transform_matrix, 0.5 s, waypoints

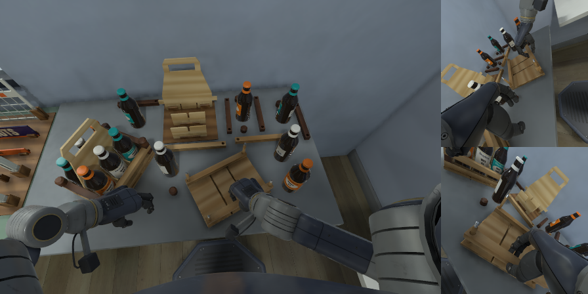R 277 -84 64, 0 0 -100, 92 38 0, 15, tips 15 30 124, 24 61 125, 7 61 125, -10 43 56, -22 42 51. L 249 203 133, -1 0 -100, -58 81 0, 41, tips 15 -19 125, 24 -75 125, 6 -74 125, -10 -40 66, -21 -39 59. Base. Head -6 60. Camera 97 -6 733, 49 -5 -87, -10 -99 0
right matrix: -0.384 0.923 -0.001 0.277 0.923 0.384 0.000 -0.084 0.000 -0.001 -1.000 0.064; gripper: 0.015; thumb: 0.015 0.030 0.124; index: 0.024 0.061 0.125; middle: 0.007 0.061 0.125; ring: -0.010 0.043 0.056; little: -0.022 0.042 0.051
left matrix: -0.813 -0.582 -0.008 0.249 -0.582 0.813 0.000 0.203 0.007 0.005 -1.000 0.133; gripper: 0.041; thumb: 0.015 -0.019 0.125; index: 0.024 -0.075 0.125; middle: 0.006 -0.074 0.125; ring: -0.010 -0.040 0.066; little: -0.021 -0.039 0.059
base: 0.000 0.000 0.000
head: -0.100 1.050

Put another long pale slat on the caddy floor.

right matrix: -0.384 0.923 -0.001 0.278 0.923 0.384 -0.001 -0.084 -0.001 -0.001 -1.000 0.051; gripper: 0.000; thumb: 0.016 0.044 0.121; index: 0.023 0.055 0.123; middle: 0.005 0.055 0.122; little: -0.021 0.041 0.051
left matrix: -0.813 -0.582 -0.008 0.250 -0.582 0.813 0.001 0.203 0.006 0.005 -1.000 0.132; thumb: 0.015 -0.019 0.124
head: -0.102 1.049
